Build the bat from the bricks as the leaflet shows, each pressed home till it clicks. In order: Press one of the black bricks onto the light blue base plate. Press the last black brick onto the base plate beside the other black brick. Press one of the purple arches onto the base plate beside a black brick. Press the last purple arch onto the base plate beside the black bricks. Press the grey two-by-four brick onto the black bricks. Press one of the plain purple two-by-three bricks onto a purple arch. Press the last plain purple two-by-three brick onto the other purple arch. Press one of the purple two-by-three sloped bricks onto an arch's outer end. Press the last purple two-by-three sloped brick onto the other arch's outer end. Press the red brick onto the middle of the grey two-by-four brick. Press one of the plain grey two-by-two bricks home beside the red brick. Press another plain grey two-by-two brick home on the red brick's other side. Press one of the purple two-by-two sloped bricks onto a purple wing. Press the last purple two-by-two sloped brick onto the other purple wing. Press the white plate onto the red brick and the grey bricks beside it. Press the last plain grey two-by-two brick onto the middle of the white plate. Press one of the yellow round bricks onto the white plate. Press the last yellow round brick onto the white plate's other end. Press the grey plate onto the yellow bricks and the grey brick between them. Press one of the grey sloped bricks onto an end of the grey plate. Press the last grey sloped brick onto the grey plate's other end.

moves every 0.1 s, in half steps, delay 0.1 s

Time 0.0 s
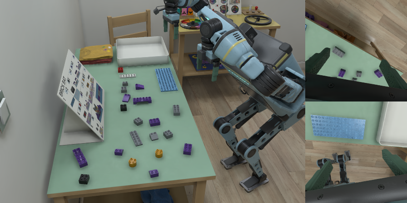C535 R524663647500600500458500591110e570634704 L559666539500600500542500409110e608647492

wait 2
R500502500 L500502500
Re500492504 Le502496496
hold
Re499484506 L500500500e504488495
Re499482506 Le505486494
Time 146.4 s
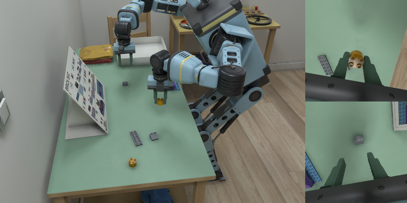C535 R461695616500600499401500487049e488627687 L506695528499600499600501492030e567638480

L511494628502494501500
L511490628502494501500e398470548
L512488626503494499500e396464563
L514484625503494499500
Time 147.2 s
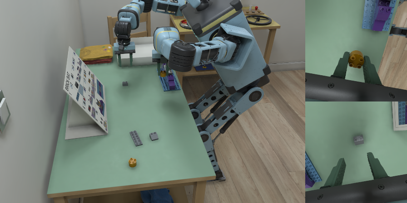C535 R461694616500600499401500487049e488627687 L512688582499600499600501502030e524625507

L526450615503494499500e449450609
L526460611500494500500e459454611
L523502589500494500500
L516548563502494501500
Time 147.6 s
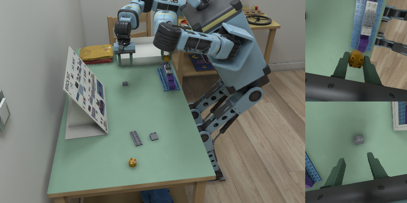C535 R461694616500600499401500487049e488627687 L517678607499600500600501507030e512615531

L507576532503492499500
L502584510503492499500
L500574500
L501558498
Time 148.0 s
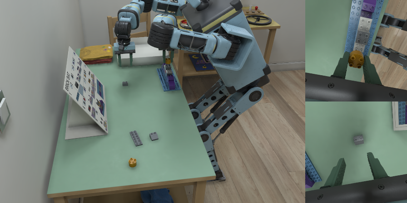C535 R461694616500600499401500487049e488627687 L519692616499600500599501512030e506621541

L501538498499500502500
L501522498e497506505
L500510500e499498502
hold
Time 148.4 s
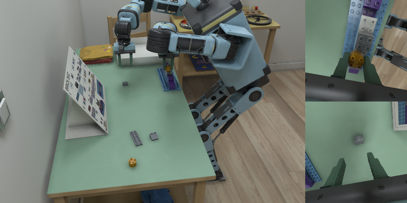C535 R461694616500600499401500487049e488627687 L520701616499600500599501513030e504626543

hold
hold
L504500502501498498500
L506500505501496498500
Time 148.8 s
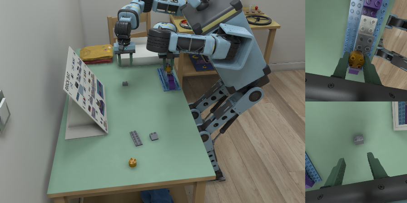C535 R461694616500600499401500487049e488627687 L520701616499600500599501513030e504626543

L508502506
L506504505
L505506504
L504506502
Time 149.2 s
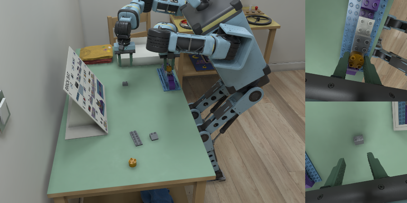C535 R461694616500600499401500487049e488627687 L521702617499600501599501515030e504626544

L502504501
L500502500
L498502499
L498504499
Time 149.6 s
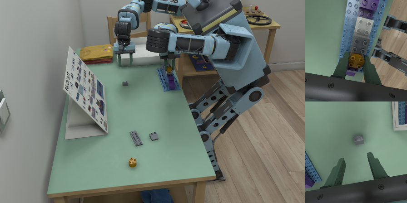C535 R461694616500600499401500487049e488627687 L521703617499600501599501514030e504627545

hold
hold
L500506500
L500512500
L500518500
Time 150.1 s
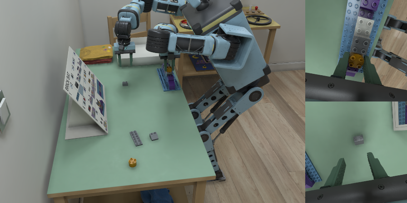C535 R461694616500600499401500487049e488627687 L521703617499600501599501515030e504627544

L500520500
L500520500
L500522500
L500514500
L500504500
L500502500
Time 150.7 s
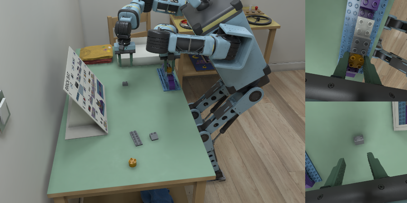C535 R461694616500600499401500487049e488627687 L521704617499600501599501514030e504628545

hold
hold
hold
L500502500500500500518
hold
